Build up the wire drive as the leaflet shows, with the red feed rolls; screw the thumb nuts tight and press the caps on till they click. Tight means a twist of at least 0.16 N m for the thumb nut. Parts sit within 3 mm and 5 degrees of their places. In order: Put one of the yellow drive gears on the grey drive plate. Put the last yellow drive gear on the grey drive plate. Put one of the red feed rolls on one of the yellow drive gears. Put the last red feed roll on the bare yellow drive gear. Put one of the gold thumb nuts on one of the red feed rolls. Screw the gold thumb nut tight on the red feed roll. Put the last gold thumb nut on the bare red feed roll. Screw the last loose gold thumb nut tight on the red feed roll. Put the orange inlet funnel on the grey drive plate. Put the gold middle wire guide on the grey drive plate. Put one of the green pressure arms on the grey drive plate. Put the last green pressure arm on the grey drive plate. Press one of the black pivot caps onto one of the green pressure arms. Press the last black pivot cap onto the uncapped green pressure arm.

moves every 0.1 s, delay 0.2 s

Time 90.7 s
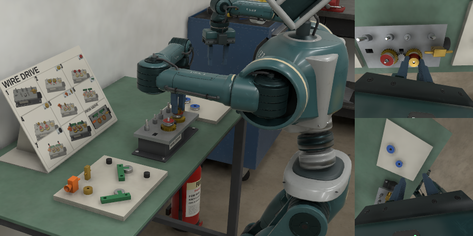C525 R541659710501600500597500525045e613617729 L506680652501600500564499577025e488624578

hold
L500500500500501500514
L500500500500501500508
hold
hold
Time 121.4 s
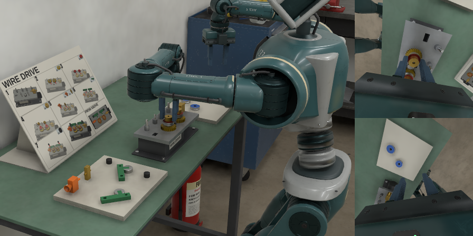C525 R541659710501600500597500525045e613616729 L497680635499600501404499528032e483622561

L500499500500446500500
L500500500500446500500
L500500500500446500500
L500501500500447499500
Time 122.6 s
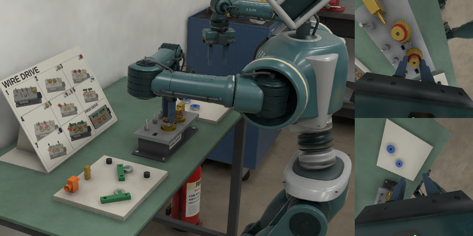C525 R541659710500600500597500525045e613617729 L498680635498600499553500415032e483621561

hold
hold
L500500500500500499468
hold
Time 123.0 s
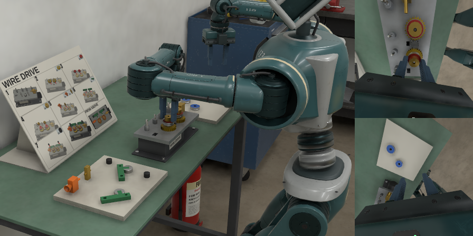C525 R541659710501600500597500525045e613617729 L498680635499600500581501441032e483621561

hold
hold
hold
hold
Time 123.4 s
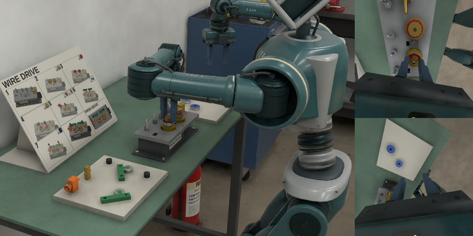C525 R541659710501600500597500525045e613617729 L498680635500600500581500441025e483621561

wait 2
L500500500500523501500
L500500500500545501500
L500500500499553501500
L500500500499553501500
L500500500500553501500
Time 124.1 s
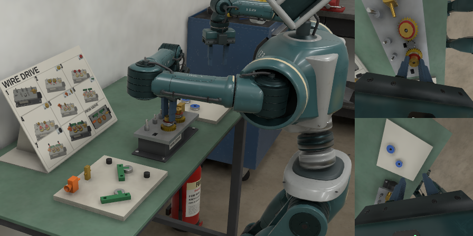C525 R541660710501600500597500525045e613617729 L498680634499600500557500418025e483621561

L500500500500554500500
L500500500499554500500e500498500
L500500500500553501500
L500500500500553501500
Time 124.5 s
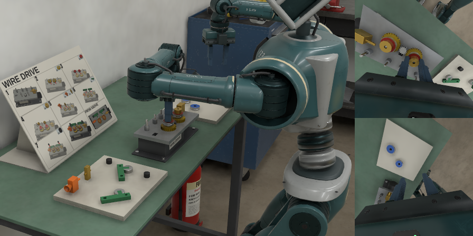C525 R541659710501600500597500525045e613617729 L498680634498600500481500402025e483622561

L500500500499553500500
L500500500499554500500
L500500500500554501500
L500499500500553501500
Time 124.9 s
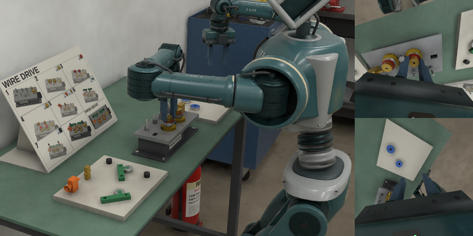C525 R541660710501600500597500525045e613616729 L497680635499600501416500446025e483622561

L500499500499553501500
L500499500499554501500
L500499500500554501500
L500499500500553500500
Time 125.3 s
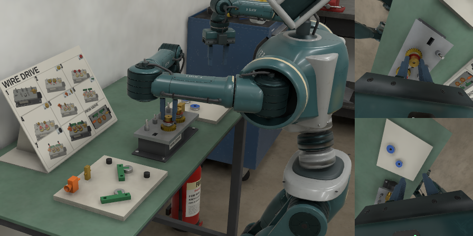C525 R541660710501600500597499525045e613616729 L497680635499600502403499523025e483622561

L500499500500553500500
L500499500500554501500
L499499500500554501500e500495499
L499499500500553500500
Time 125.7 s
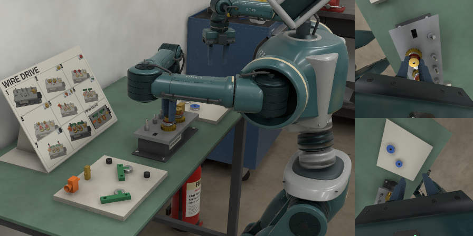C525 R541659710501600500597500525045e613616729 L497680635500600502449499586025e483623561

L499499500499553501500
L499499500500554501500
L499499500500553501500
L499499501499553501500
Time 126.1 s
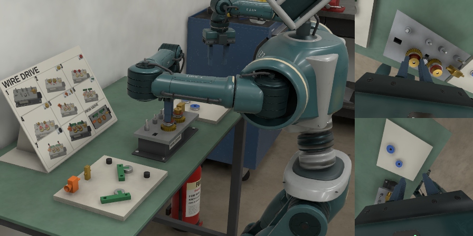C525 R541659710501600500597500525045e613617729 L498680635501600501527499596025e483622561

L499499501499550501500
L500499501500531500500
L500499501500511500500
hold
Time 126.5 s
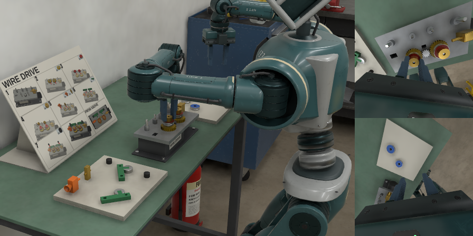C525 R541659710500600500597500525045e613617729 L498680635501600500587500549025e483622561

hold
L500499501500500500514
L500499501500500501507
hold
